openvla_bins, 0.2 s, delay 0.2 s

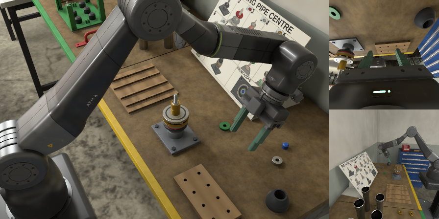R 202 70 905, -43 79 44, 48 61 -63, 65. Base. Camera 809, -2 -72 -69

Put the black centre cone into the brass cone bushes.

140 142 119 128 128 126 159 128 128 128
